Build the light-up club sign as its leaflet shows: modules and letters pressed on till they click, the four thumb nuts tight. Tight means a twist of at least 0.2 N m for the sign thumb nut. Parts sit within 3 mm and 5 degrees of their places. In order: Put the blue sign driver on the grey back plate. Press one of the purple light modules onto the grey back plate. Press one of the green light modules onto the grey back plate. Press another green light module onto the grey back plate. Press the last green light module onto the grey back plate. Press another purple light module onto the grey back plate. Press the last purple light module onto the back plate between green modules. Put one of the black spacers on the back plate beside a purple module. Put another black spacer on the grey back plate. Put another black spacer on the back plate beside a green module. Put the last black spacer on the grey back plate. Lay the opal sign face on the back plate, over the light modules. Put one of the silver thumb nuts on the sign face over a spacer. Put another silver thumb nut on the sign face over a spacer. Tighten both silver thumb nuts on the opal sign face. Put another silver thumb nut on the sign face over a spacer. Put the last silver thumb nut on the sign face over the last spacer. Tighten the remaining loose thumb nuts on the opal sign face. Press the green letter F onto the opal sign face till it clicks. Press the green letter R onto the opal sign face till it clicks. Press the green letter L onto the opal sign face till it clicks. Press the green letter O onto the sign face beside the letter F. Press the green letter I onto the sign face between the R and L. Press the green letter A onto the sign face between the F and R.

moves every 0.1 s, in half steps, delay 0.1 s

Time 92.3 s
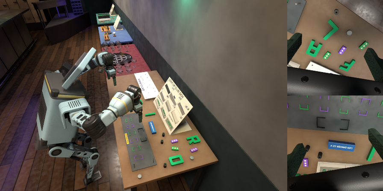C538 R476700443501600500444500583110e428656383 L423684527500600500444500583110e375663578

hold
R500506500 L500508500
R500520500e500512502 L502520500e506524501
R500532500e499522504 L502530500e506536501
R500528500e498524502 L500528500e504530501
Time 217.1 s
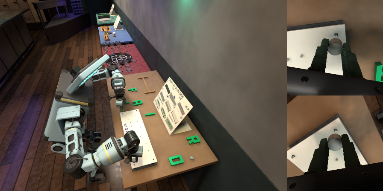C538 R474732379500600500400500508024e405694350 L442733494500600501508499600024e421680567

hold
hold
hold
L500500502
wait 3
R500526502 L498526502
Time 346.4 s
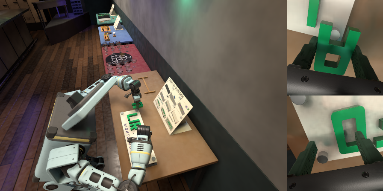C538 R491735392500600500474499596067e473696320 L474729495501600500470500595057e412689543

R508502483 L505488395e554488454
R506506483 L505494395498502500500e553492452
R508502483 L505494395e552488447
R507504485 L505500395
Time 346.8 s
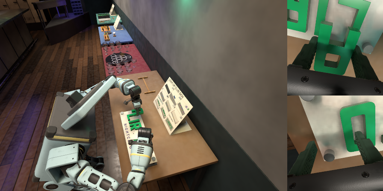C538 R492736389499600500474500596067e472696317 L475728472501600500471500596057e424687532

R507500485 L505500395
R508502483 L505506395500502500500
R508502483 L505510397
R508502483 L505516399
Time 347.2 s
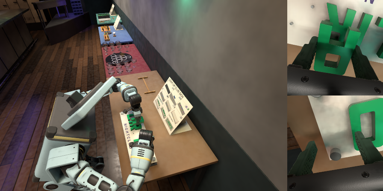C538 R493736386500600500474499596067e470697314 L476729451501600500471500596057e435687517

R507502485 L505524417498502500500e531502439
R504502489 L504528440
R503500495 L503528468
R503500496 L500526490
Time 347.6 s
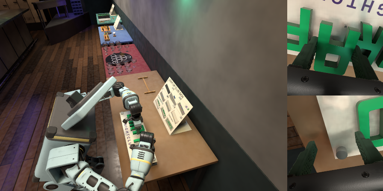C538 R494736383500600501474499596067e469697312 L477735437501600500472501596057e441688506

L500516500
R500500498 L500508502
hold
hold
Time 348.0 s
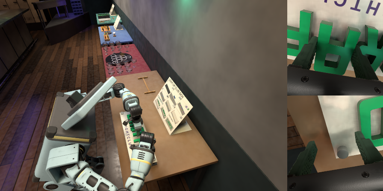C538 R495736383500600500474499596067e469697312 L477737437501600499472501596057e441690506

hold
L498512500
L495522497500502500500
L496520497
L500512500
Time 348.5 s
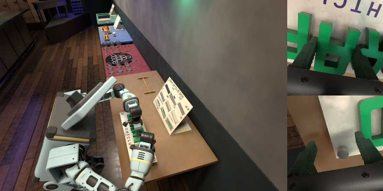C538 R495736383500600500474500596067e469697312 L476740437501600499473501596057e441692507

L500512500
L500510500
L500508500
L500508500
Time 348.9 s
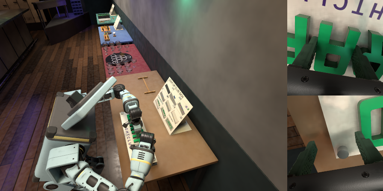C538 R495736383500600500474500596067e469697312 L476742437501600499473501596057e441693507

L500510500
L500508500
L500506500
hold
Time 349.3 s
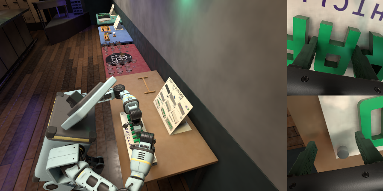C538 R495736383500600500474500596067e469697312 L476744437500600500473500596057e441694506

hold
L500502500
L500500500
L500498500
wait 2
R500500500500500500540 L500498500500500500514
R500500500500500500540 L500498500500500500511
R500500500500500500540 L500500500
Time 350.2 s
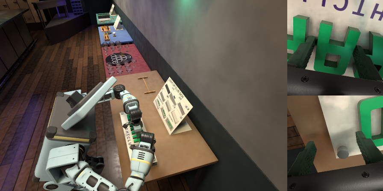C538 R495736383500600500474500596085e469697312 L476743437500600500473500596068e441693506

hold
hold
hold
R498496502 L500490500
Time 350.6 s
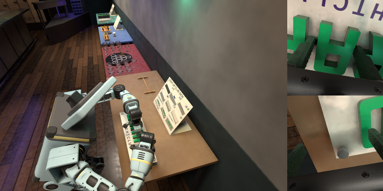C538 R495736383500600500474500596110e469697312 L476743437500600500473500596068e441694506

R497488504 L500474500
R494478509 L492454507
R486472518 L480438516500504500500
R480468527 L467430530500508500500e481458535
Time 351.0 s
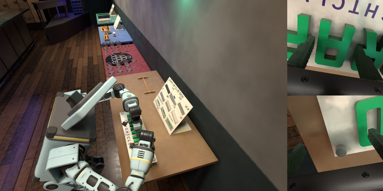C538 R493731385500600500474499596110e470695314 L473732440501600500475501597068e440689508

R477468530e512478523 L453430541500510500500
R475470534e510464522 L443434549500510500500
R474474536e510468522 L438442554500512500500
R474474537e510474529 L435446558500514500500e453464558
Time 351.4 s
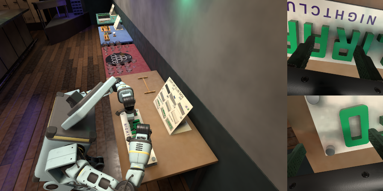C538 R487725393500600500474500596110e472689319 L460719451502600499484501599068e433681520

R472480537 L432452560502514502500e445456560
R471478539 L429454559500514502500e440466561
R471484539500498500500 L426464560500514502500
R474488536 L435474556502512502500
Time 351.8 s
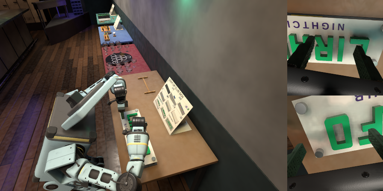C538 R481721401500600500473500596110e475685326 L445709464501600499494501600068e420675533

R480494527e504472521 L450488545502510502500e453494539
R489498516e498472510 L468494528e464490527
L485498511
R498500502 L498500502
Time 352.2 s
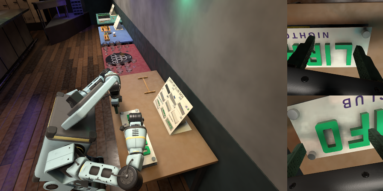C538 R479720405500600500473500596110e475681329 L439708469501600500498500600068e412673539

R500500500
L500500500500502500500
L500500500
L500500500500500500500
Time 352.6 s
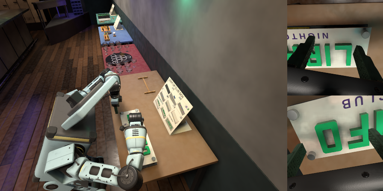C538 R478720405500600500473500596110e475681329 L439708469501600500498500600068e412673539

hold
hold
hold
hold
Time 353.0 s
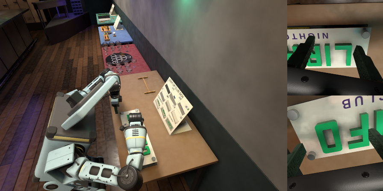C538 R479720405500600500473500596110e475681329 L439708469501600500498500600068e413673539

hold
hold
hold
hold
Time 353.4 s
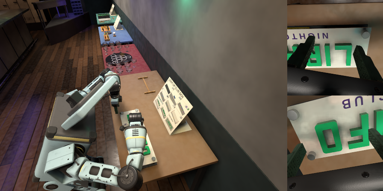C538 R479720405500600500473500596110e475681329 L439708469501600500498500600068e413673539

done
